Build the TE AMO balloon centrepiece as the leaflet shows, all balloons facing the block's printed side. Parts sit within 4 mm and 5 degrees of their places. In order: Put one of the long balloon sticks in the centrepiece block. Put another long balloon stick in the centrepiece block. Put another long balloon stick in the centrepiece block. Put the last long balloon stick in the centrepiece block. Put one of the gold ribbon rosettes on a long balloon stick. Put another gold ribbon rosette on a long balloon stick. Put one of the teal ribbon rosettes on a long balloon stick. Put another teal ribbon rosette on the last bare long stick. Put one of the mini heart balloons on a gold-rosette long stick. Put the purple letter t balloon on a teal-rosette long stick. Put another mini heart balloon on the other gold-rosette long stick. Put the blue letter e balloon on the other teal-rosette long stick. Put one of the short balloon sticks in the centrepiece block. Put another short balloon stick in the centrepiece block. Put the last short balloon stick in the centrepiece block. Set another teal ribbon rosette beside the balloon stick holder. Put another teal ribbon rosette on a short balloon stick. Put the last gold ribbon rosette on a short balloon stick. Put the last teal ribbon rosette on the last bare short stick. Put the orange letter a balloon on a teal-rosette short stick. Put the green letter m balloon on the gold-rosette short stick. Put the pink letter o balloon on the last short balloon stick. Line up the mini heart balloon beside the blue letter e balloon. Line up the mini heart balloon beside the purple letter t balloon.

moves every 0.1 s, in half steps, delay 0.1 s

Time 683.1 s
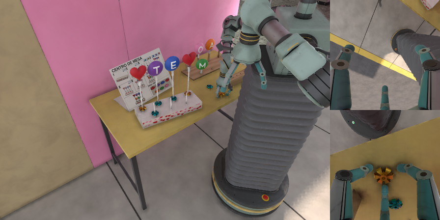C542 R592745562500600500403500523064t500460647i534520646m465520647e608643615 L564618416499600499494501600142t500582646i571459647m429459647e592580356

Rt500512500i490494500m511494500
Rt500512500
R504502502498500500500t500512500i490495500m511495500
R504500502t500505500i490495500m511494500
R504488502t500505500i496498500m505498500
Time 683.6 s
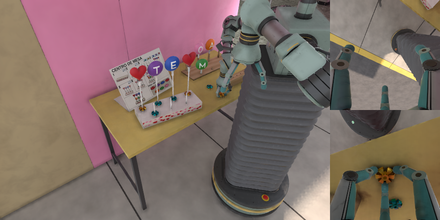C542 R592745562500600500403500523041t500473647i525515647m474515647e608643615 L564618416500600499494501600142t500582646i571459647m429459647e592580356

R502470500t500502499i498499499m502499499
R502448500t500506498i497497498m504498498
R502432500t500505498m504497498
R504428500e497454516
R504434500
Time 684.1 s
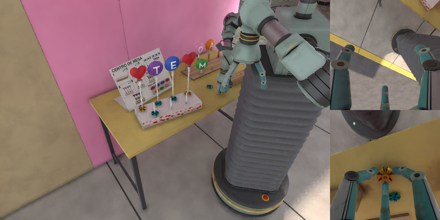C542 R592737562500600499403500523037t500474647i523514646m477514647e609639617 L564618417500600499494501600142t500582646i571459647m429459647e592580356

R504454502
hold
hold
hold
Ri496496498m503496498
hold
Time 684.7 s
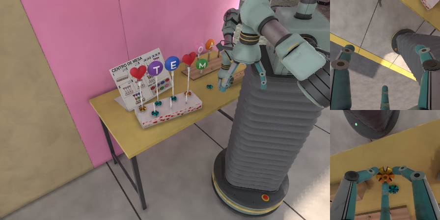C542 R593730562500600499403500523037t500474647i523514646m477514647e609633619 L564618416499600499494501600142t500582646i571459647m429459647e592580356

Ri496497498m504497498
hold
hold
hold
R483484487
R460468473500502500500
